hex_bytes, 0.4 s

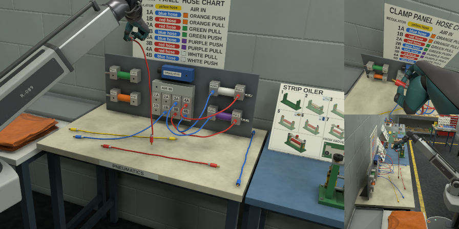R -157 282 1453, -35 91 21, 61 5 79, 0, tips 19 37 104, 19 59 103, 7 32 70, -8 29 63, -17 31 56. Base. Camera 719, 2 38 93, 100 -4 0

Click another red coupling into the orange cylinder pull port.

8FD8BCB486ED80BADCFFF800800800800800800800800800800800800800800800800800800
